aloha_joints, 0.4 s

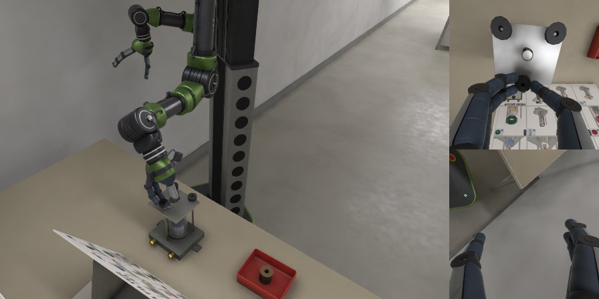R joints 0 -40 142 0 -111 0, 270 -220 272, 52 0 -85, 85 0 52, 126, tips 0 -75 146, 12 74 147, -12 74 147. L joints 44 0 100 -39 -89 -106, 323 546 199, 0 0 -100, -50 87 0, 18, tips 0 17 145, 12 -18 147, -12 -17 147. Torso joints 816. Base. Camera 442 1222 882, -33 -73 -59, -92 38 4
[0.760, 0.000, 1.739, -0.675, -1.545, -1.856, 0.14, 0.000, 0.017, 0.145, 0.012, -0.018, 0.147, -0.012, -0.017, 0.147, -0.002, -0.691, 2.473, -0.002, -1.929, -0.001, 1.00, 0.000, -0.075, 0.146, 0.012, 0.074, 0.147, -0.012, 0.074, 0.147, 0.816, 0.000, 0.000, 0.000]

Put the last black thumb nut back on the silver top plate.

[0.768, -0.002, 1.720, -0.674, -1.524, -1.850, 0.02, 0.000, 0.007, 0.142, 0.012, -0.006, 0.144, -0.012, -0.008, 0.144, -0.006, -0.691, 2.473, -0.001, -1.930, 0.003, 1.00, 0.000, -0.075, 0.146, 0.012, 0.074, 0.147, -0.012, 0.074, 0.147, 0.816, 0.000, 0.000, 0.000]
